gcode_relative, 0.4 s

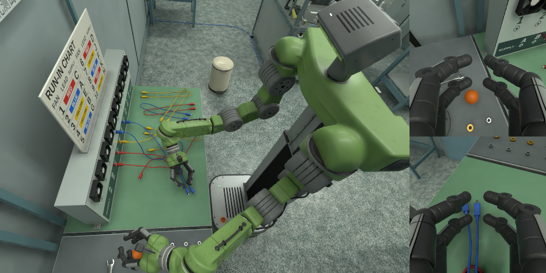R 439 91 52, -33 77 -54, 92 39 0, 16, tips 18 -16 146, 18 16 146, -18 15 146, -18 -16 146. L 620 348 217, 78 -28 -56, -34 -94 0, 15, tips 18 16 146, 18 -16 147, -18 -16 147, -18 16 146. Base. Camera 473 432 941, -13 -55 -82, -99 7 11

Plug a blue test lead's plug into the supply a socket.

T1 G91 G1 X-1.4 Y11.0 Z-22.7 A0.0 B0.0 C0.0 S15.6
T2 G91 G1 X-0.2 Y0.1 Z0.1 A0.0 B0.0 C0.0 S15.4
